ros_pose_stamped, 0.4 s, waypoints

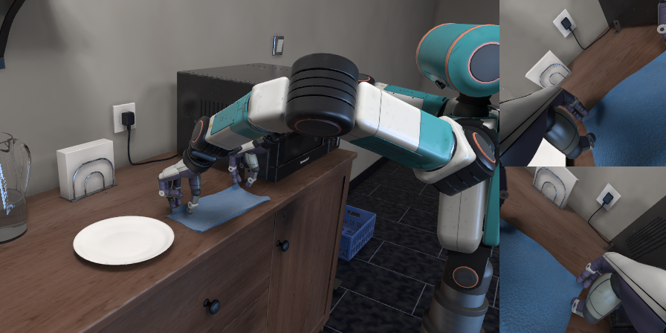R 579 121 37, 0 0 -100, 100 -9 0, 26, tips 15 27 122, 24 68 123, 6 68 123, -9 31 76, -18 32 67. L 598 345 38, 0 0 -100, -100 9 0, 33, tips 15 -24 122, 24 -71 123, 6 -71 123, -8 -31 77, -18 -32 70. Camera -15 1028 469, 50 -80 -34, -83 -55 6
right_pose: {position: {x: 0.5787, y: 0.1212, z: 0.0374}, orientation: {x: 0.737, y: 0.676, z: -0.002, w: 0.000}}
right_gripper: {position: 0.0260}
right_thumb: {thumb_x: 0.0151, thumb_y: 0.0270, thumb_z: 0.1217}
right_index: {index_x: 0.0240, index_y: 0.0679, index_z: 0.1226}
right_middle: {middle_x: 0.0064, middle_y: 0.0681, middle_z: 0.1228}
right_ring: {ring_x: -0.0087, ring_y: 0.0307, ring_z: 0.0759}
right_little: {little_x: -0.0183, little_y: 0.0321, little_z: 0.0674}
left_pose: {position: {x: 0.5976, y: 0.3450, z: 0.0376}, orientation: {x: -0.674, y: 0.738, z: 0.000, w: 0.000}}
left_gripper: {position: 0.0327}
left_thumb: {thumb_x: 0.0149, thumb_y: -0.0235, thumb_z: 0.1218}
left_index: {index_x: 0.0238, index_y: -0.0711, index_z: 0.1226}
left_middle: {middle_x: 0.0063, middle_y: -0.0713, middle_z: 0.1225}
left_ring: {ring_x: -0.0081, ring_y: -0.0308, ring_z: 0.0773}
left_little: {little_x: -0.0184, little_y: -0.0321, little_z: 0.0699}

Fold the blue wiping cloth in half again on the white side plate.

right_pose: {position: {x: 0.5742, y: 0.1228, z: 0.0497}, orientation: {x: 0.737, y: 0.676, z: -0.002, w: 0.000}}
right_gripper: {position: 0.0257}
right_thumb: {thumb_x: 0.0152, thumb_y: 0.0273, thumb_z: 0.1217}
right_index: {index_x: 0.0237, index_y: 0.0678, index_z: 0.1225}
right_middle: {middle_x: 0.0065, middle_y: 0.0684, middle_z: 0.1227}
right_ring: {ring_x: -0.0087, ring_y: 0.0315, ring_z: 0.0781}
right_little: {little_x: -0.0183, little_y: 0.0324, little_z: 0.0710}
left_pose: {position: {x: 0.5922, y: 0.3466, z: 0.0499}, orientation: {x: -0.675, y: 0.738, z: 0.000, w: 0.000}}
left_gripper: {position: 0.0329}
left_thumb: {thumb_x: 0.0152, thumb_y: -0.0237, thumb_z: 0.1219}
left_index: {index_x: 0.0239, index_y: -0.0712, index_z: 0.1225}
left_middle: {middle_x: 0.0063, middle_y: -0.0715, middle_z: 0.1225}
left_ring: {ring_x: -0.0091, ring_y: -0.0309, ring_z: 0.0777}
left_little: {little_x: -0.0181, little_y: -0.0327, little_z: 0.0700}
